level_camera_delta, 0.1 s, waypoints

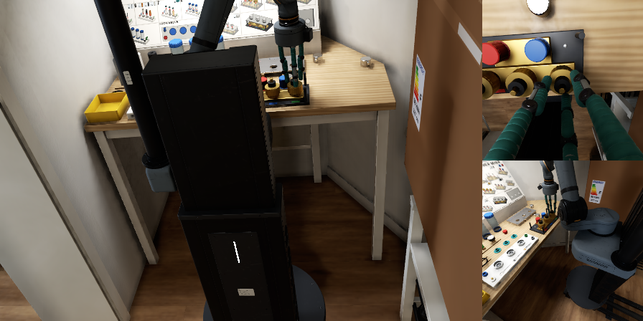R 71 731 1387, 0 100 0, 84 0 54, 38. Base. Camera 1632, -9 60 79, 99 15 0

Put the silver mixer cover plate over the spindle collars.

R499500499500500500502 B499500500
